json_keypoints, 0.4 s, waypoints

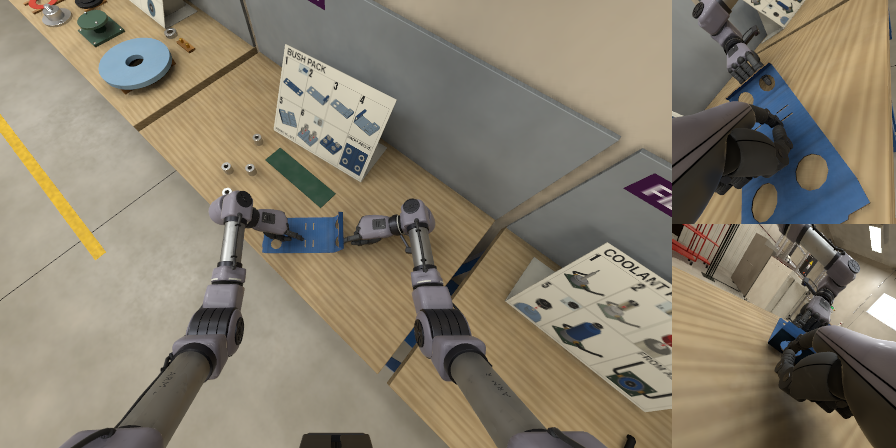R 479 -76 -1, 0 37 -93, -1 93 37, 0, tips 33 78 95, 26 110 122, 5 40 64, -11 37 58, -27 36 54. L 494 183 2, 0 -8 -100, -1 100 -8, 0, tips 32 -78 95, 27 -114 120, 5 -40 64, -11 -37 58, -27 -36 54. Base. Head 0 69. Camera 216 0 831, 36 0 -93, 0 -100 0
{"right": {"points": [479.6, -121.2, 110.1, 479.1, -85.5, -4.9, 479.0, -66.9, 2.6], "thumb": [32.6, 78.0, 94.6], "index": [26.5, 110.3, 121.5], "middle": [5.0, 40.0, 63.8], "ring": [-11.2, 37.2, 58.4], "little": [-26.9, 36.3, 54.2]}, "left": {"points": [493.9, 192.4, 121.5, 493.8, 192.9, 1.1, 493.9, 172.9, 2.7], "thumb": [32.3, -78.2, 94.6], "index": [26.9, -114.2, 119.6], "middle": [5.0, -40.2, 64.1], "ring": [-11.2, -37.2, 58.3], "little": [-26.8, -35.8, 54.2]}, "base": [0.0, 0.0, 0.000], "head": [-0.001, 1.200]}

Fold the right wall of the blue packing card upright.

{"right": {"points": [479.5, -87.2, 112.0, 478.5, -51.6, -3.0, 478.0, -33.0, 4.4], "thumb": [32.7, 78.5, 94.4], "index": [26.6, 110.4, 121.5], "middle": [5.0, 40.0, 63.7], "ring": [-11.0, 37.2, 58.4], "little": [-26.7, 35.8, 53.9]}, "left": {"points": [492.8, 190.3, 115.3, 492.8, 192.3, -5.1, 493.0, 172.4, -3.8], "thumb": [32.3, -78.4, 94.4], "index": [25.9, -107.5, 122.5], "middle": [5.0, -40.3, 64.1], "ring": [-11.0, -37.5, 58.8], "little": [-26.5, -35.9, 54.1]}, "base": [0.0, -0.1, -0.001], "head": [-0.003, 1.200]}
